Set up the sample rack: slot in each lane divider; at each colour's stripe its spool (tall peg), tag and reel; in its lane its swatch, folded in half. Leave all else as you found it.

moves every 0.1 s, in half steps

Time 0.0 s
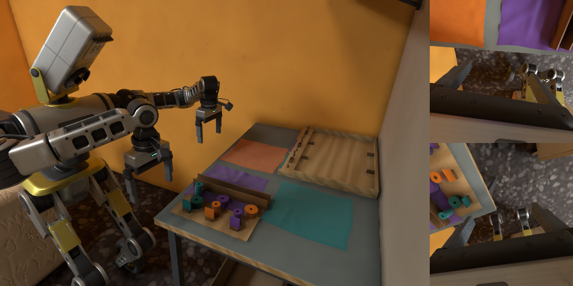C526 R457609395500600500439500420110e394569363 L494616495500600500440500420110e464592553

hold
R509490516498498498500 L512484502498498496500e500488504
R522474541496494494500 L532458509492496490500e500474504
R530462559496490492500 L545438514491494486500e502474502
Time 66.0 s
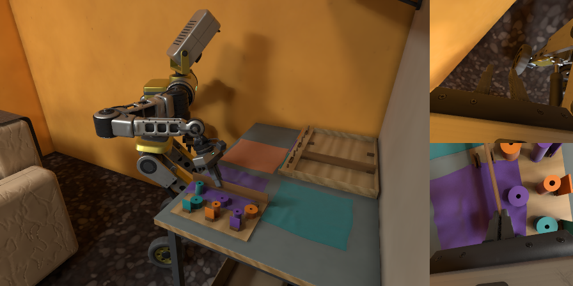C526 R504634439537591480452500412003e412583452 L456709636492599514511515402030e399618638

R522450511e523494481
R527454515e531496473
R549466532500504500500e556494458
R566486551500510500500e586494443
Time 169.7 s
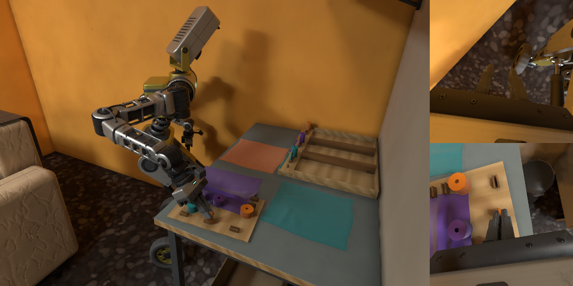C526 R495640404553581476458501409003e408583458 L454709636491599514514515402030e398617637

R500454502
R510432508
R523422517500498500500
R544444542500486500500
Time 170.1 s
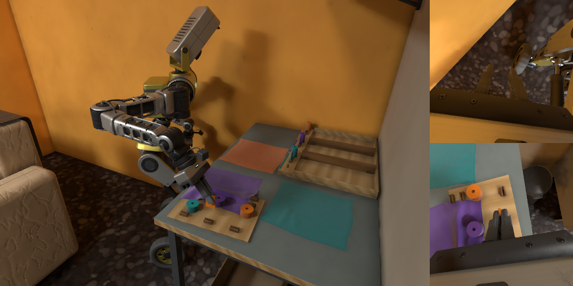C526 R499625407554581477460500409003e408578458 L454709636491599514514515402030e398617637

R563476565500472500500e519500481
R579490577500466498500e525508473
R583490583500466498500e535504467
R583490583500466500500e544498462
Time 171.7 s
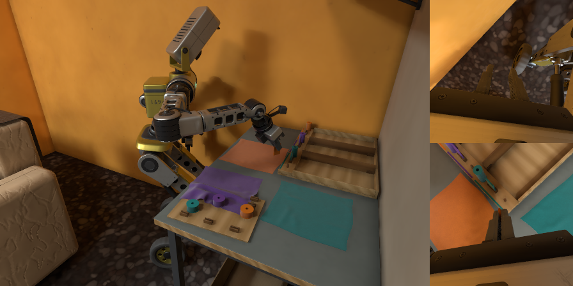C526 R562618476551581529551500414003e465578434 L454709636491599514514515402030e398617637

R553502586502484500500
R551502586500484500500
R553502586500484498500
R555498586500484498500
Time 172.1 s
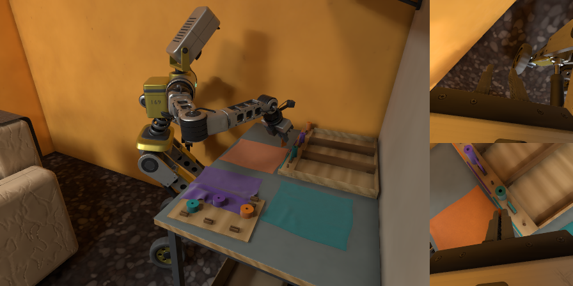C526 R573619495547581536561500420003e484580437 L454709636491599514514515402030e398617637

R557496582500484500500e589496534 Le500502500
R557498582500484500500
R557500582500484500500
R553504582500484500500
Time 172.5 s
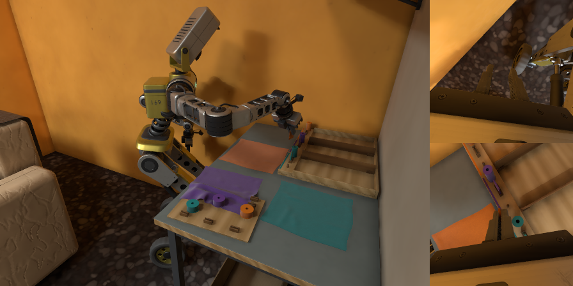C526 R586619513542581541570500429003e503580446 L454709636491599514514515402030e398617637

R553504582500484498500
R551504584500484498500
R551504584500484500500
R553502584500484500500e563498573
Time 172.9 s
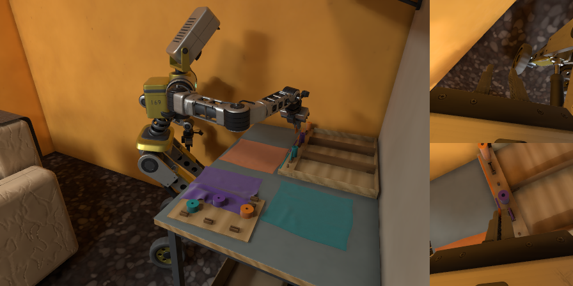C526 R596620531536581546578500438003e519581459 L454709636491599514514515402030e398617637

R557502586502484498500e561496581
R557500584500486498500
R557502582500486498500
R559500584500484498500
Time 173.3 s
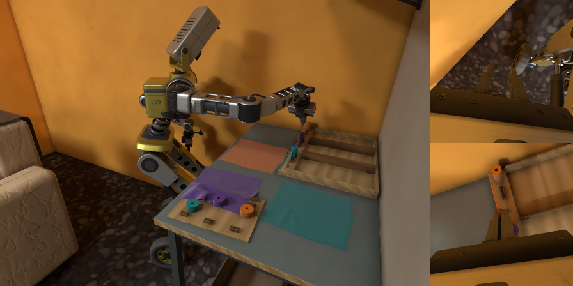C526 R609620550531581550585500447003e531581479 L454709636491599514514515402030e398617637

R555504580500484500500
R542516562
R526532539
R521542527
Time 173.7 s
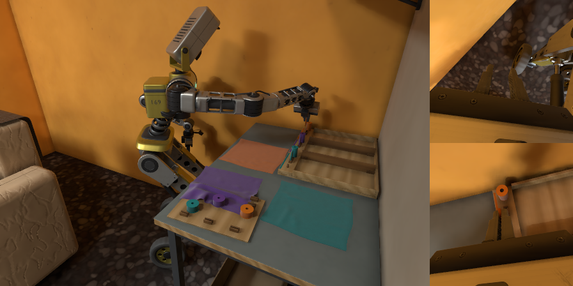C526 R616625562528581552588500452003e537583500 L454709636491599514514515402030e398617637

R519542525
R511526516
hold
hold
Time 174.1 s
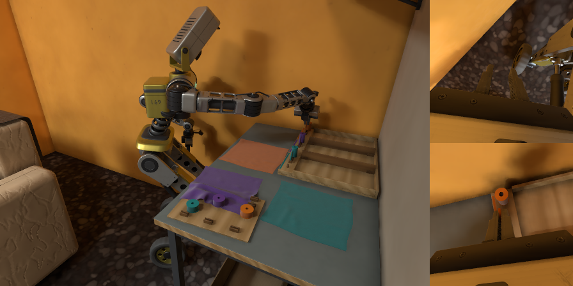C526 R618629565528581552588500452003e537585507 L454709636491599514514515402030e398617637

hold
hold
R504506498
R506510498
R504512498
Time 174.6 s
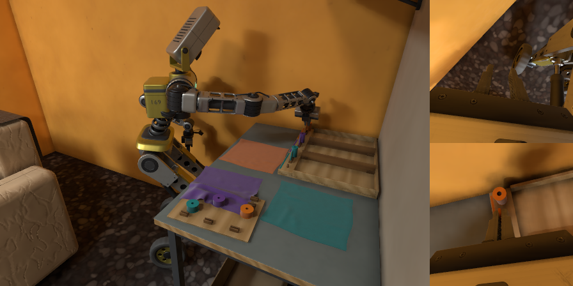C526 R619631564528581552588500452003e537586508 L454709636491599514514515402030e398617637

R504512496
R504512496
R504512496
hold
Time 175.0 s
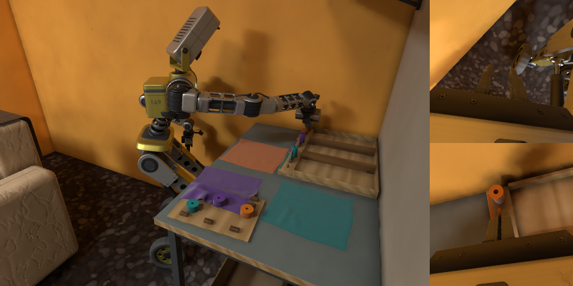C526 R620633564528581552588500452003e537587510 L454709636491599514514515402030e398617637

hold
hold
R498500500
R498498502
hold
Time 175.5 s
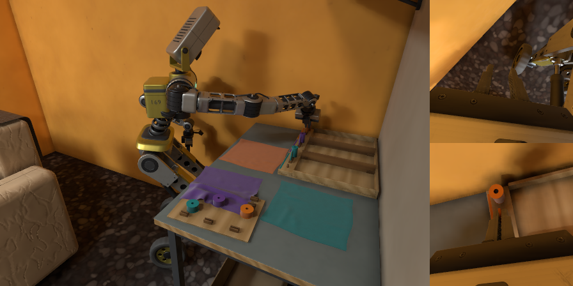C526 R620633564528581552588500452003e537587509 L454709636491599514514515402030e398617637

R498498502
hold
hold
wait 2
R500502500
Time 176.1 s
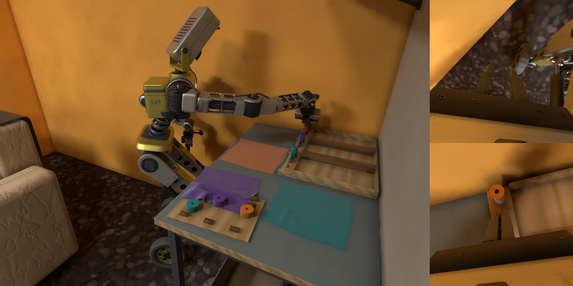C526 R619633564528581552588500452003e537587509 L454709636491599514514515402030e398617637

hold
R500504500
R500506500
R500508500
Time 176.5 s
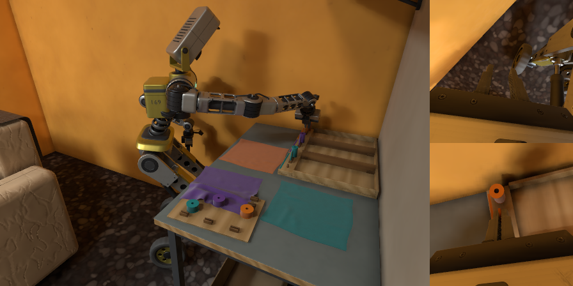C526 R619634564528581552588500452003e537587509 L454709636491599514514515402030e398617637

R502508500
R502506500
R500506500
R500506498
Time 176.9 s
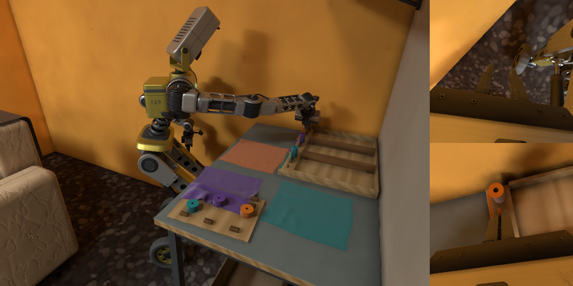C526 R620635564528581552588500452003e537588510 L454709636491599514514515402030e398617637

R500506498
R500506500
R500508500
hold
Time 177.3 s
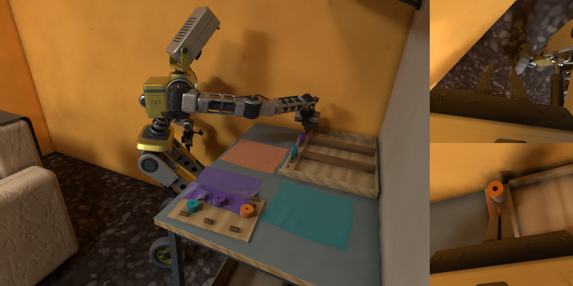C526 R619636564528581552588500452003e537588510 L454709636491599514514515402030e398617637

hold
R500500500
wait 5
R502502500500500500517
hold
R500500500
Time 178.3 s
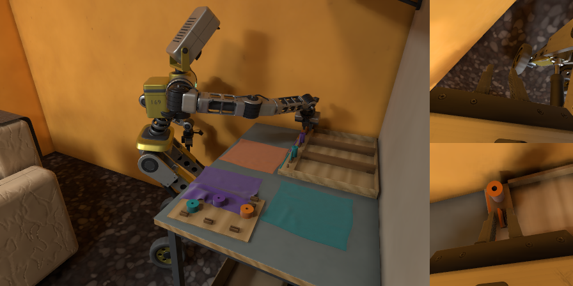C526 R620637564528581552588500452020e537588510 L454709636491599514514515402030e398617637

hold
hold
hold
R496484494
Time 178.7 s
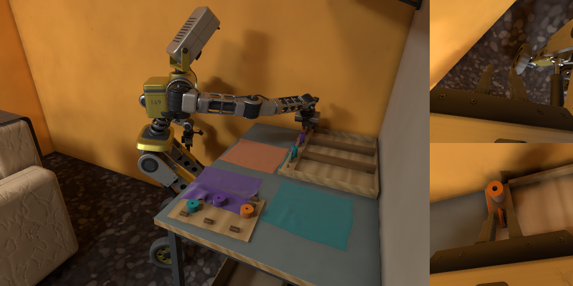C526 R619636564528581552588500452020e537588510 L454709636491599514514515402030e398617637

R492466488
R493458484
R489460484
R477462469
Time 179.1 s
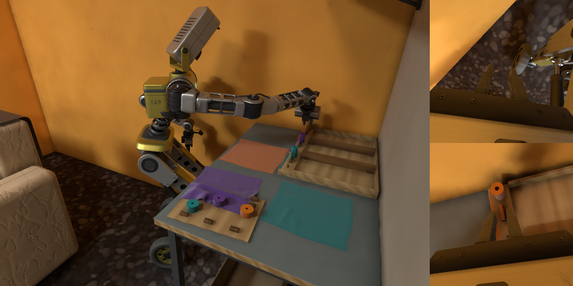C526 R617628560528581552588500452020e537586502 L454709636491599514514515402030e398617637

R464466451
R456470440
R452472442
R452470442e467486417
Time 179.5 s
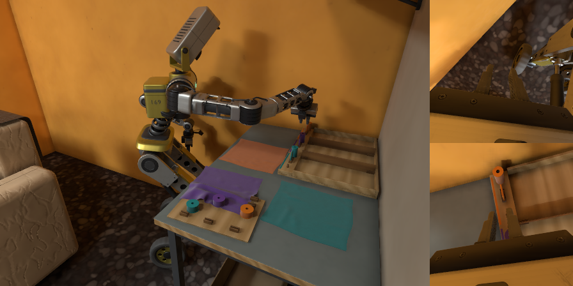C526 R608621548529581551588500452020e533584483 L454709636491599514514515402030e398617637

R456474444
R473484465
hold
hold
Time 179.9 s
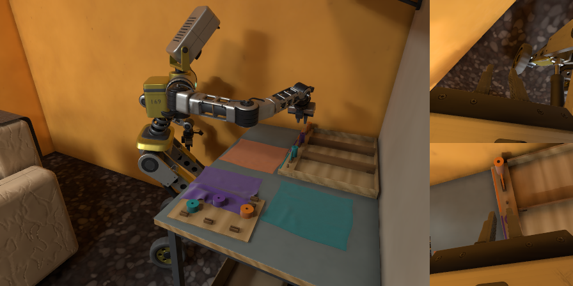C526 R603618542528581552588500452020e528583473 L454709636491599514514515402030e398616637

hold
R477502463498500500540
R455504424
R444504404498500502500
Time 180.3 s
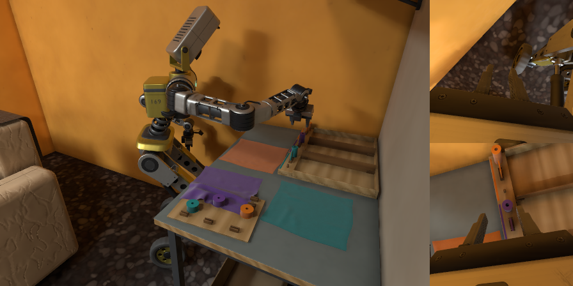C526 R597618531529581551588499452060e524583466 L454709636491599514514515402030e398616637

R442502404496498504500
R442498406496498504500e435492431
R444498406496500504500
R446498410496500504500
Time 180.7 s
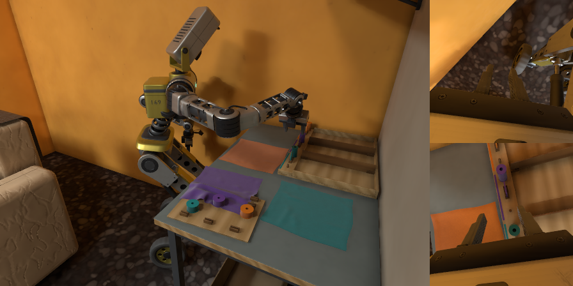C526 R585618511527584548588500452060e510583451 L454709636491599514514515402030e398617637

R446498412
R446500412496498502500
R448502412496500504500
R448502412496500504500
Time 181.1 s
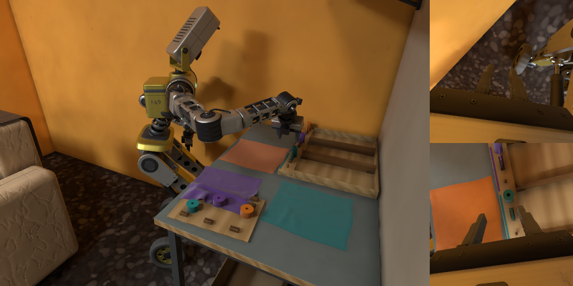C526 R574618492525585546588500452060e495582442 L454709636491599514514515402030e398617637

R446502412496500502500
R444504410496500502500
R446506410496500504500
R446510408496500504500
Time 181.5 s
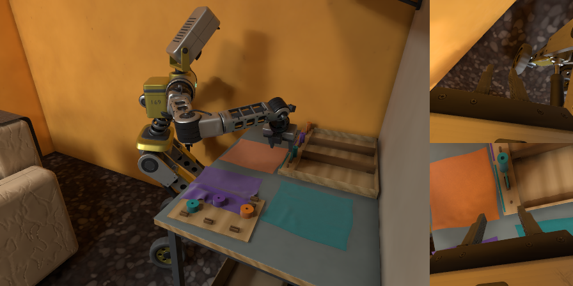C526 R562619472524587543588500452060e480580436 L454709636491599514514515402030e398617637

R446510408496500502500
R446506410496500502500
R448506410496500504500
R448504412496500504500
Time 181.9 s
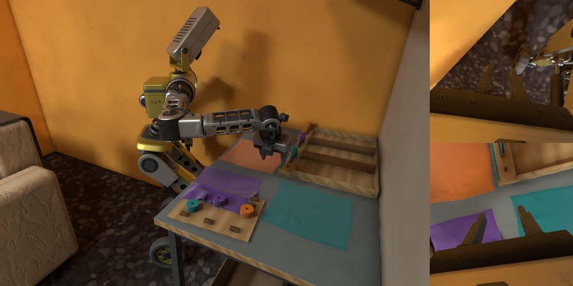C526 R551621452522588541588500452060e468578434 L454709636491599514514515402030e398617637

R445502414496500502500
R444502412496500502500
R444502410496500504500e470500499
R446502410496500504500
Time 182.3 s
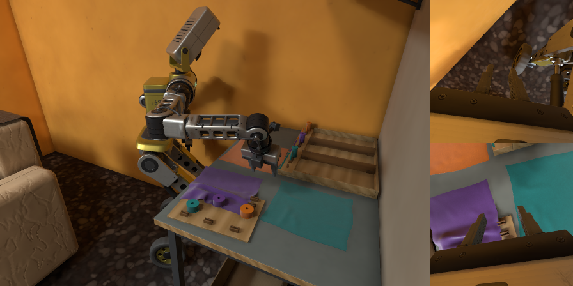C526 R539621433521590539588500452060e459576434 L454709636491599514514515402030e398617637

R449506414496500502500
R459518430
R468528449
R474534457
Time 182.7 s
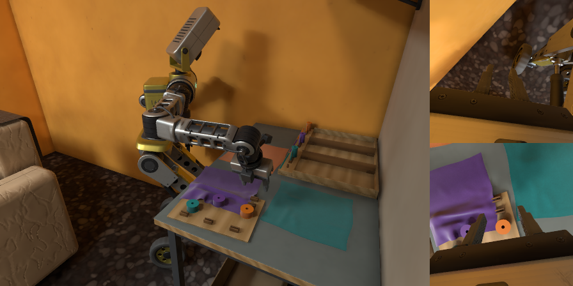C526 R530625419521590538588500452060e456576434 L454709636491599514514515402030e398617637

R476534457
R476534459
R477532463
R487522475
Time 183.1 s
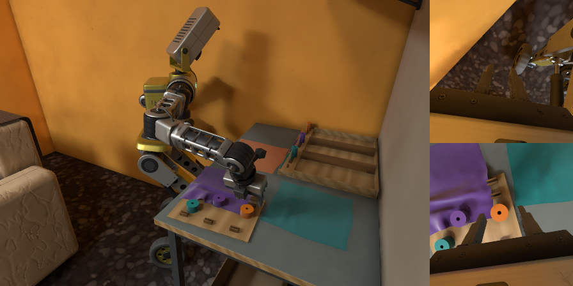C526 R525632411521590537588500452060e457576434 L454709636491599514514515402030e398617637

R496508492
hold
hold
R498522506
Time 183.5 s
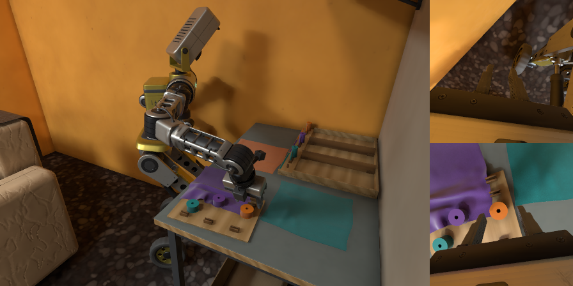C526 R525633411521590537588500452060e457577434 L454709636491599514514515402030e398617637

R497544514
R495552518498500502500
R495546516
R498530510
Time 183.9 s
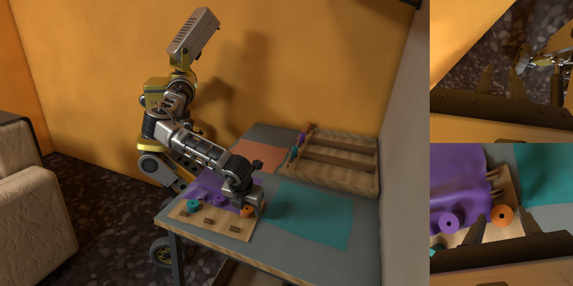C526 R524643414520591536588500452060e456576434 L454709636491599514514515402030e398617637

hold
hold
hold
hold
R500500500500500500494
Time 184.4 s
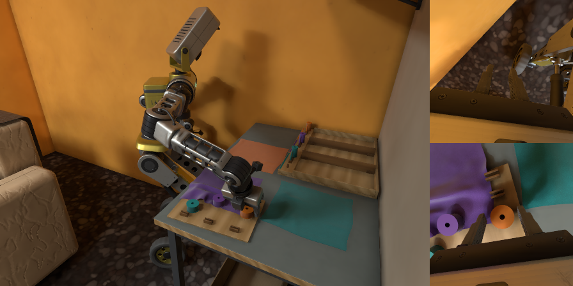C526 R524644414520591537588500452060e456576434 L454709636491599514514515402030e398617637

hold
R500500500500500500494
hold
R500500500500500500494
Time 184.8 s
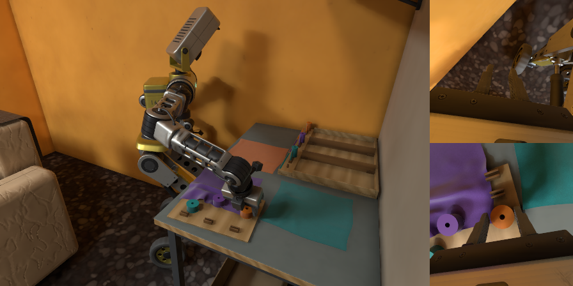C526 R524644414520591537588500452042e456576434 L454709636491599514514515402030e398617637

hold
R500500500500500500494
hold
hold
hold
R500500500500500500494
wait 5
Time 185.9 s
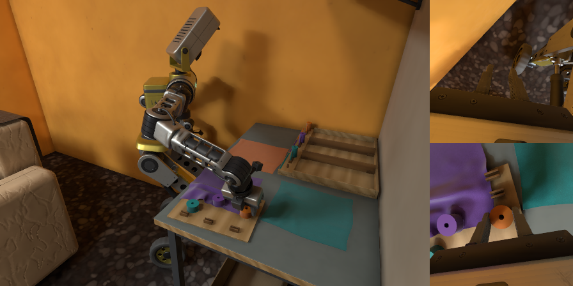C526 R524644414520591537588500452040e456576434 L454709636491599514514515402030e398617637

hold
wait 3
R502484500
R502470500
R500464500
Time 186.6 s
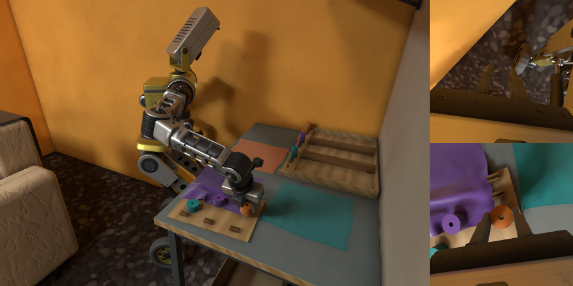C526 R525640414520591536588500452040e456576434 L454709636491599514514515402030e398617637

R500466500
R506458512
R511450524
R515446527
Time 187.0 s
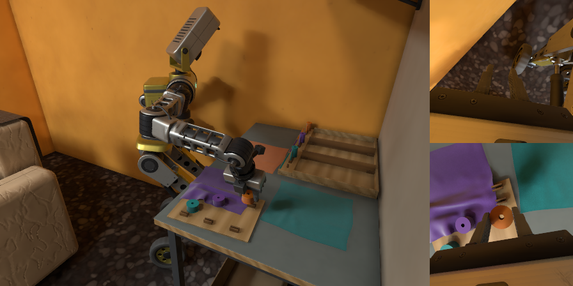C526 R526630418520591536588500452040e454575435 L454709636491599514514515402030e398617637

R519450529
R536466547
R555482570
R561490583
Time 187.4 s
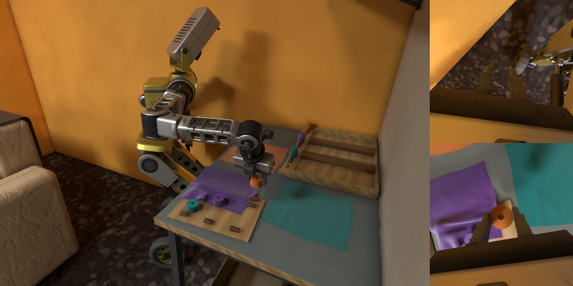C526 R535624429520591536588500452040e456575434 L454709636491599514514515402030e398617637

R559492584
R559492584
R561492585
R561490583
